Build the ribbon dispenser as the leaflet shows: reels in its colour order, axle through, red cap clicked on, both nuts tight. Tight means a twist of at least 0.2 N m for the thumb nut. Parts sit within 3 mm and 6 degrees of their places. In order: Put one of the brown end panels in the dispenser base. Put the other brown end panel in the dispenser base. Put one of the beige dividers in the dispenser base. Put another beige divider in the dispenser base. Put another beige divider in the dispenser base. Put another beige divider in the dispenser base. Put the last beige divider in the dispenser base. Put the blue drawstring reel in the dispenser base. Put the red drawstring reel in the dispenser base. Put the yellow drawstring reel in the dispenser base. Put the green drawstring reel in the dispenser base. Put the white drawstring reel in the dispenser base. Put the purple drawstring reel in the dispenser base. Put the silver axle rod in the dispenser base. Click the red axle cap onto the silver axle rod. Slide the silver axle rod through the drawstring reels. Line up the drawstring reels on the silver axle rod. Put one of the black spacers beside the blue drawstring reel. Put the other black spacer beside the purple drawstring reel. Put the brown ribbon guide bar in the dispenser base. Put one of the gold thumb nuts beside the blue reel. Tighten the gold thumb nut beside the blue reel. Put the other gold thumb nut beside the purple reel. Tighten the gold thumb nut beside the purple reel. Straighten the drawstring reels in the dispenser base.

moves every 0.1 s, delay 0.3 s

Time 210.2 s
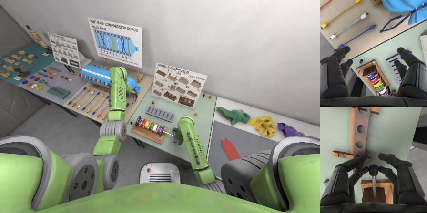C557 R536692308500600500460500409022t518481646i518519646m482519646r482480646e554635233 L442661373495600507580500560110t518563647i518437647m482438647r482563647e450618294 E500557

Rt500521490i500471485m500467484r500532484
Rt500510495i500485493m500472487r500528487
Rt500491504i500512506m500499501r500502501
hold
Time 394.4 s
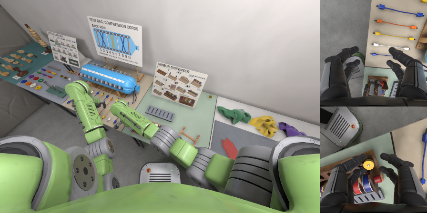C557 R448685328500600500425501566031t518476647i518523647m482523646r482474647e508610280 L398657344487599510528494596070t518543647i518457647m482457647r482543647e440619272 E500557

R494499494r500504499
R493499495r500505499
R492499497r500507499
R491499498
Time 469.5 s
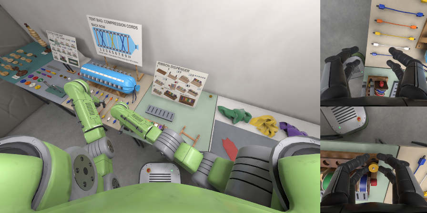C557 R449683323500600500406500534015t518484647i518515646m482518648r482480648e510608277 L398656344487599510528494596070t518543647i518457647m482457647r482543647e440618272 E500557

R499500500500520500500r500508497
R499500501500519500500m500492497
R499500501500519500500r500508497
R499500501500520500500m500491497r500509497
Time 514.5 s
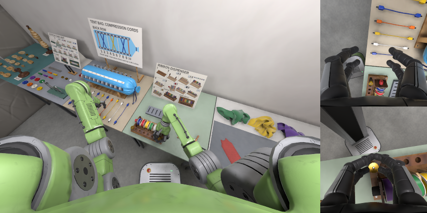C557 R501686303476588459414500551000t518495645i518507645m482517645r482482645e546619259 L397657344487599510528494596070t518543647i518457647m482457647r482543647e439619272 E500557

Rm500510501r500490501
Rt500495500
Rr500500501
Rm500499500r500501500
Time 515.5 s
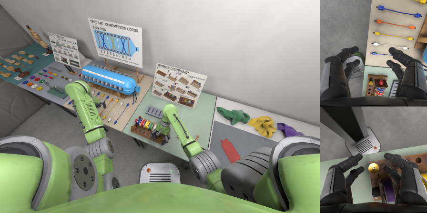C557 R501686303477588460413500550049t518467646i518533646m482533647r482467647e546620258 L397657344487599510528494596070t518543647i518457647m482457647r482543647e439619272 E500557

R501500496512489497500t500504499i500494499m500494499r500506499
R501501496512489496500t500502500i500498500m500498500r500502500
R501501496512489496500t500502500i500497500m500497500r500503500
R500501496512489496500t500507499i500491498m500490498r500510498
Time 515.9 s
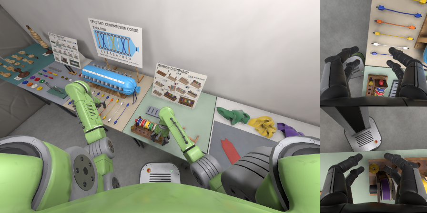C557 R501686302485594470408498539049t518467646i518532646m482533647r482467647e547621254 L397657344487599510528494596070t518543647i518457647m482457647r482543647e439619272 E500557

R501502496513489496500t500504500i500496500m500495500r500504500
R502502496512489496500t500504501i500496501m500496501r500504501
R502501497510490497500t500500501i500501501m500500501r500500501
R502501497508492498500t500505499i500493498m500492498r500508498
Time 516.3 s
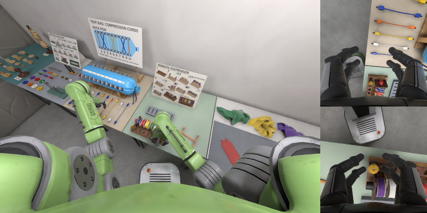C557 R501687301495599486403498522037t518473646i518526645m482526646r482475646e550623249 L397657344487599510528494596070t518543647i518457647m482457647r482543647e439619273 E500557

R501501498505496499500t500502500i500499500m500499500r500501500
Rt500504499i500495499m500494499r500506499
Rt500499500i500502501m500503501r500497501
Ri500502501
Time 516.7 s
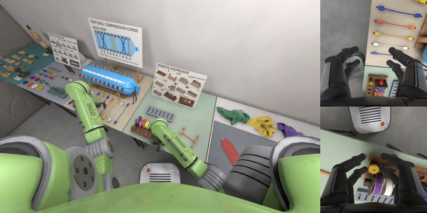C557 R502688301500600500400500509029t518477646i518522645m482521645r482479645e554625244 L397657344487599510528494596070t518543647i518457647m482457647r482543647e439619273 E500557

Rt500496501i500505501m500506501r500494501
R501498499i500505501r500495501
Rr500496500
Rt500499500i500502500m500502500
R500499499t500499500
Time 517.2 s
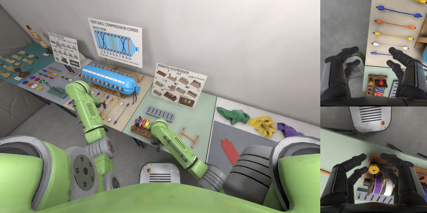C557 R502688301500600500400500509033t518475646i518524646m482524647r482476647e554625244 L397657344487599510528494596070t518543647i518457647m482457647r482543647e439619273 E500557

hold
hold
R501500499
hold
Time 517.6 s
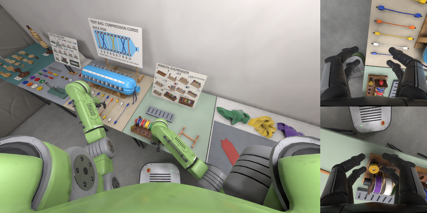C557 R502687301500600500400500509038t518473647i518527647m482527647r482473646e554624244 L397657344487599510528494596070t518543647i518457647m482457647r482543647e439619273 E500557

R502500499
R506500499
R510499500
R509499502
R505499504
R504500504m500497499
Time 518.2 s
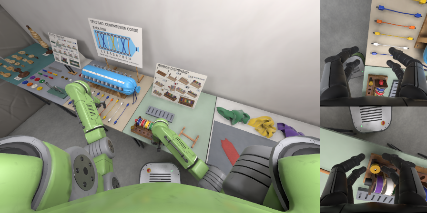C557 R504687301500600500400500509038t518473647i518527647m482528647r482473646e554624243 L397657344487599510528494596070t518543647i518457647m482457647r482543647e439619273 E500557

R504500505m500496499
R502500506m500494499
R498500507m500494499
R488499504m500497500
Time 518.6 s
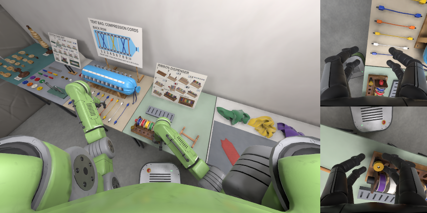C557 R505687303500600500400500509038t518473647i518527647m482531647r482473646e554624243 L398658344487599510528494596070t518543647i518457647m482457647r482543647e440619273 E500557

R479498501m500501500
R482498497
R492499494
R499500492
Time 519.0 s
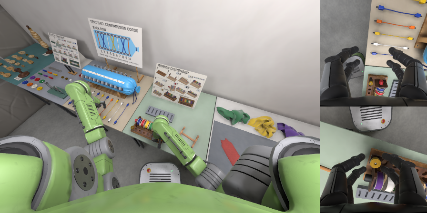C557 R500687305500600500400500509038t518473647i518527647m482526646r482473646e551625247 L397657344487599510528494596070t518543647i518457647m482457647r482543647e439619273 E500557

R502501491
R503501490r500502500
R501500490r500503500
R499500491r500504500
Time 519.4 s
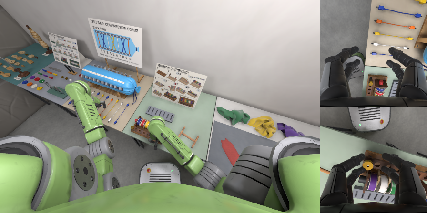C557 R499687303500600500400500509038t518473647i518527647m482527646r482470647e551624246 L397658344487599510528494596070t518543647i518457647m482457647r482543647e439619272 E500557

R497500491
R495499492r500506499
R493499493r500507499
R495499492
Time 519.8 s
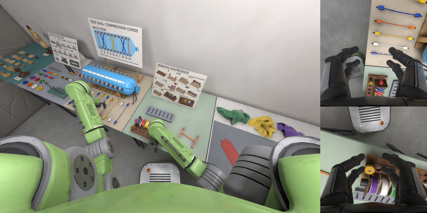C557 R498687300500600500400500509038t518473647i518527647m482527646r482469647e553624245 L397657344487599510528494596070t518543647i518457647m482457647r482543647e439619273 E500557

R499499491r500508498
R509499493r500508498
R518500496r500503499
R523500497r500498501
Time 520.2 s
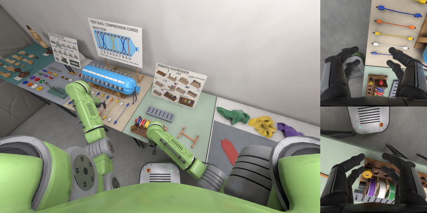C557 R496687297500600500400500509038t518473647i518527647m482527646r482472647e553624245 L397657344487599510528494596070t518543647i518457647m482457647r482543647e439619273 E500557

R523500497r500496501
R515500501
R506501506
R499500508
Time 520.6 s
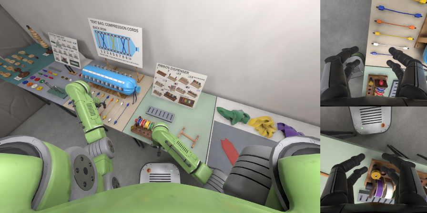C557 R505687295500600500400500509038t518473647i518527647m482527646r482475646e558623239 L397657344487599510528494596070t518543647i518457647m482457647r482543647e439619273 E500557

R497499508
R497499509m500498500
R499500509 L501500500
R500500508m500496500
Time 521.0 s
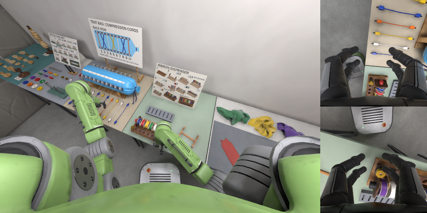C557 R506687298500600500400500508038t518473647i518527647m482530647r482473647e557624241 L398657344487599510528494596070t518543647i518457647m482457647r482543647e439619273 E500557

R502500507m500495500
R504499507m500494499
R505499507m500493499
R503500508m500492498
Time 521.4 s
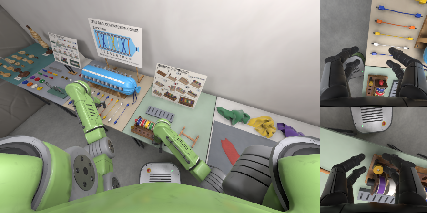C557 R505687301500600500400500508038t518473647i518527647m482531647r482473647e555624242 L398658344487599510528494596070t518543647i518457647m482457647r482543647e439619273 E500557

R498500509m500491498
R488500506m500492498
R480500502m500498500
R483499497m500503501
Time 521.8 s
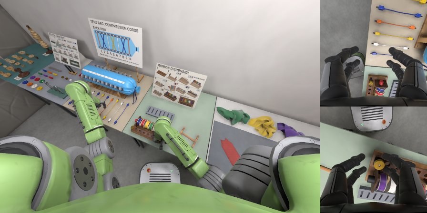C557 R505687305500600500400500509038t518473647i518527647m482526646r482473647e553624244 L397658344487599510528494596070t518543647i518457647m482457647r482543647e439619273 E500557

R491499493m500504501
R498500491
R501500491
R501500490
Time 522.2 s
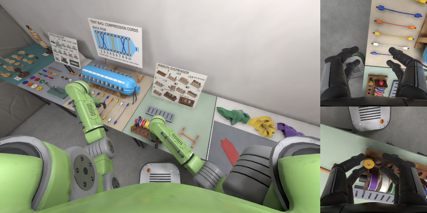C557 R499687305500600500400500509038t518473647i518527647m482524646r482473647e550624247 L397658344487599510528494596070t518543647i518457647m482457647r482543647e439619272 E500557

R500499491r500503499
R498499491r500504499
R497499491r500505499
R495499492r500506499
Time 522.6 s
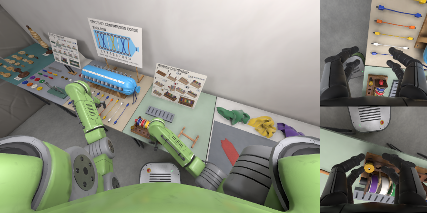C557 R499687301500600500400500509038t518473647i518527647m482526647r482470647e552624245 L397658344487599510528494596070t518543647i518457647m482457647r482543647e439619272 E500557

R493499493r500507499
R495499492r500508499
R499499491r500509499
R509499492r500509498
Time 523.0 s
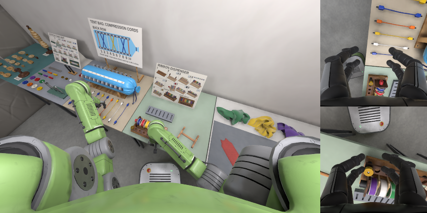C557 R497687298500600500400500509038t518473647i518527647m482526647r482469647e552624245 L397658344487599510528494596070t518543647i518457647m482457647r482543647e439619273 E500557

R518499494r500505499
R523500496r500498500
R522500498r500496501
R514500502r500496501
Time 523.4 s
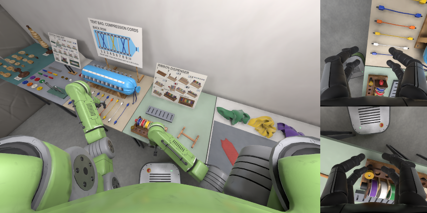C557 R500687295500600500400500509038t518473647i518527647m482526647r482478646e556623242 L398658344488599510528494596070t518543647i518457647m482457647r482543647e440619273 E500557

R505500507
R499501508
R497500508r500499500
R497499508
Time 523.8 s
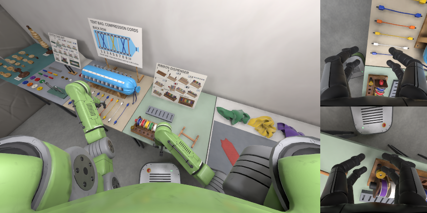C557 R506687296500600500400500509038t518473647i518527647m482527647r482474646e558623239 L397657344487599510528494596070t518543647i518457647m482457647r482543647e439619273 E500557

R498499508
R500499508m500497500
R502500508m500496499
R503500507m500495499
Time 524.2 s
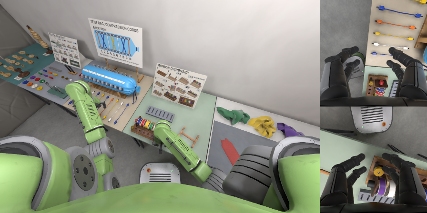C557 R505687299500600500400500508038t518473647i518527647m482530647r482473647e556623242 L398658344487599510528494596070t518543647i518457647m482457647r482543647e440619273 E500557

R504499507
R503499508m500494499
R499500509m500493499
R489500506
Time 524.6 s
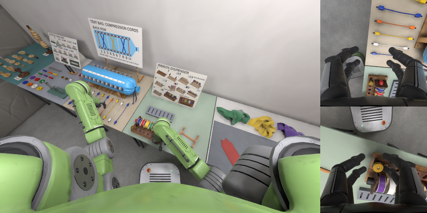C557 R505687303500600500400500509038t518473647i518527647m482530647r482473647e554624243 L398658344487599510528494596070t518543647i518457647m482457647r482543647e440619273 E500557

R480499502m500499500
R483499496m500502500
R491499492m500503500
R498499491
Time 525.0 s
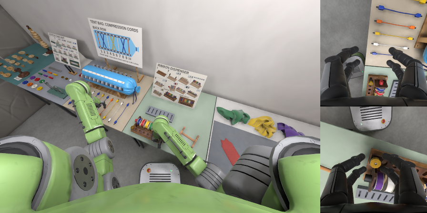C557 R502688305500600500400500509038t518473647i518527647m482524646r482473647e552624246 L397658344487599510528494596070t518543647i518457647m482457647r482543647e439619273 E500557

R502499491
R502500491
R500500490r500504499
R498500491
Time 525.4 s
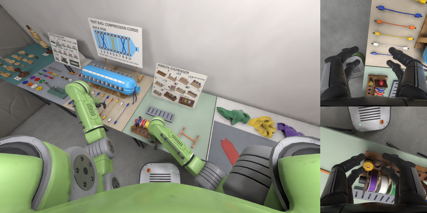C557 R499687303500600500400500509038t518473647i518527647m482527646r482470647e551624246 L397658344487599510528494596070t518543647i518457647m482457647r482543647e439619272 E500557

R497500492r500505499
R495500493r500506499
R493500493r500507499
Rr500508499
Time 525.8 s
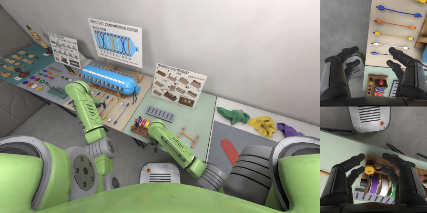C557 R498687300500600500400500509038t518473647i518527647m482527646r482469647e552623245 L397658344487599510528494596070t518543647i518457647m482457647r482543647e439619272 E500557

Rr500510498
hold
Rr500511498
R499499499r500511498
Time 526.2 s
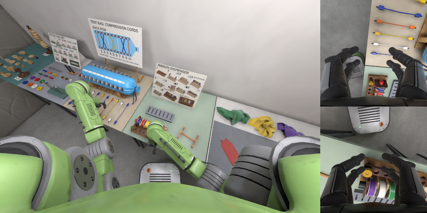C557 R497688298500600500400500509038t518473647i518527647m482527646r482469647e552623245 L397657344487599510528494596070t518543647i518457647m482457647r482543647e439619273 E500557

R498499495r500512498
R500499492
R508499493r500510498
R518499496
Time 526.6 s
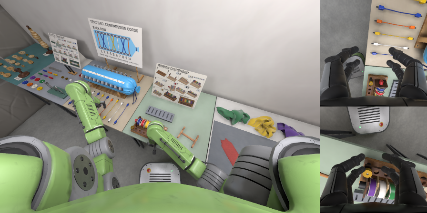C557 R496688297500600500400500509038t518473647i518527647m482527646r482472647e553623245 L397658344487599510528494596070t518543647i518457647m482457647r482543647e439619273 E500557

R523500497r500496501
R522501498r500492501
R515501503
R506500507r500495501
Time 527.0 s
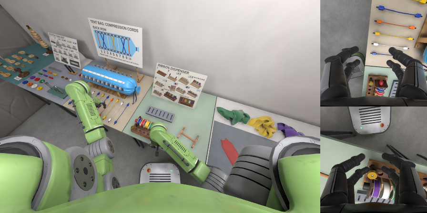C557 R503687295500600500400500509038t518473647i518527647m482527646r482481645e557623240 L398658344488599510528494596070t518543647i518457647m482457647r482543647e440619273 E500557

R499499508
R497499508m500498500
R497500508
R498500508m500495500
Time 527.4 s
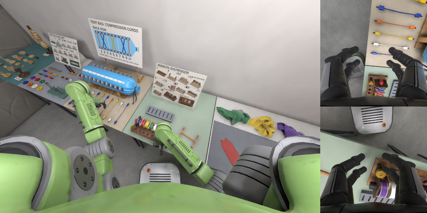C557 R506688298500600500400500508038t518473647i518527647m482530647r482473646e557623240 L397657344487599510528494596070t518543647i518457647m482457647r482543647e439619273 E500557

R499500508
R501499507m500494499
R503499506
R504500506m500494499
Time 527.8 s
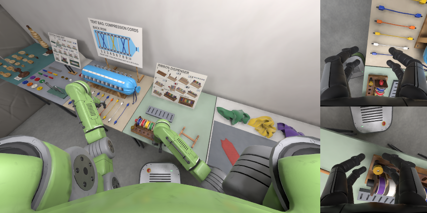C557 R504688301500600500400500508038t518473647i518527647m482530647r482473647e555623242 L397658344487599510528494596070t518543647i518457647m482457647r482543647e439619273 E500557

R503500507
R499500508m500493499
R488499506m500495499
R480498502m500501500
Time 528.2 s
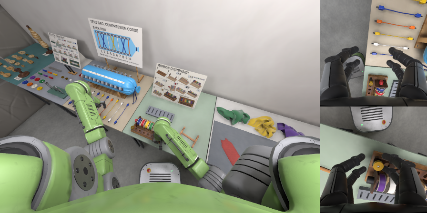C557 R505688304500600500400500509038t518473647i518527647m482529647r482473647e554623243 L398658344487599510528494596070t518543647i518457647m482457647r482543647e440619273 E500557

R483498496m500503500
R492499492
R499500490m500502500
R502500490
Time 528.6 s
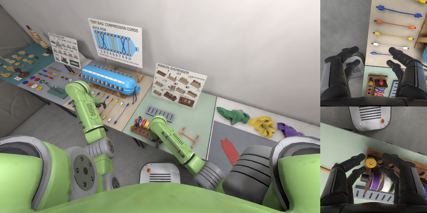C557 R499687305500600500400500509038t518473647i518527647m482525646r482473647e550623247 L397658344487599510528494596070t518543647i518457647m482457647r482543647e439619272 E500557

R501500491m500501500
R500499491r500504499
R498499492r500505499
R496499492
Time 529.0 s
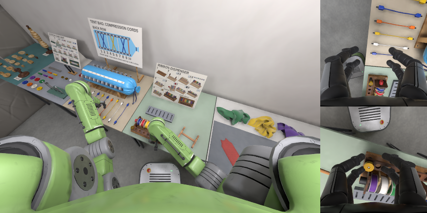C557 R499687302500600500400500509038t518473647i518527647m482526646r482470647e551623246 L397658344487599510528494596070t518543647i518457647m482457647r482543647e439619272 E500557

R494499493r500506499
R493499493r500507499
R495499491r500509498
R498499490r500510498
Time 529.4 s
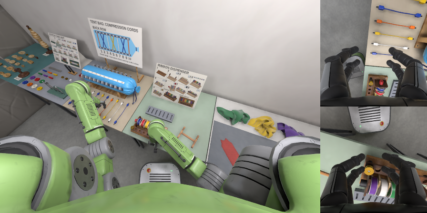C557 R498687299501600500400501509038t518473647i518527647m482527646r482469647e552623245 L397658344487599510528494596070t518543647i518457647m482457647r482543647e439619272 E500557

R508499493r500509498
R518500496r500503500
R523501497r500497501
R522501498r500495501
